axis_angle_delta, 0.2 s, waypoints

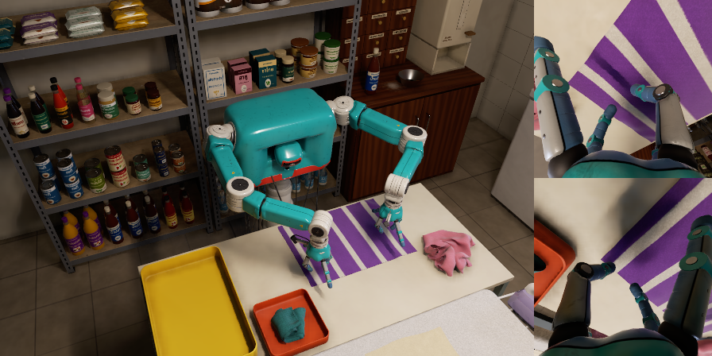R 573 -92 65, 0 0 -100, 0 100 0, 33, tips 0 -23 123, 96 0 109, 0 23 123, -96 0 109. L 527 220 84, 1 -1 -100, 0 -100 1, 32, tips 0 23 123, 96 0 108, 0 -22 123, -94 0 111. Base. Camera 1437 -592 1307, -72 27 -64, 37 93 -2

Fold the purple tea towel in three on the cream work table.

right position: 0.1 -0.2 -0.2; gripper: 2.2; thumb: 0.0 0.7 -0.3; index: -0.1 0.0 0.1; middle: 0.0 -1.0 -0.4; ring: 0.1 0.0 0.1
left position: -1.9 -2.7 0.1; gripper: 2.8; thumb: 0.0 -0.2 0.0; index: 0.0 0.0 0.0; middle: 0.0 0.4 -0.1; ring: -0.2 0.0 -0.2
base: 0.0 0.0 0.0
